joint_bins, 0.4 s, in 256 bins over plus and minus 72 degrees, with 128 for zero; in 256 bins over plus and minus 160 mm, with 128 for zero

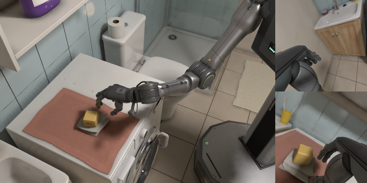R joints 47 -9 67 -49 -77 61, 848 -159 78, 32 -19 -93, 65 -67 36, 49, tips 18 23 148, 28 89 150, 8 90 150, -12 47 74, -26 47 68. L joints 31 49 98 46 -88 14, 688 496 165, 0 0 -100, -100 0 0, 114, tips 18 13 147, 25 -124 148, 5 -124 149, -15 -125 145, -33 -123 122. Torso joints 761. Camera 957 555 992, -22 -63 -75, -95 33 1

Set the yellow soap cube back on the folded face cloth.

125 134 153 161 115 88 134 128 128 128 128 129 128 128 128 128 128 129 129 127 128 130 128 128 128 128 128 128 255 128 128 128 128 128 128 128 128 128 128 128 128 128 128 128 128
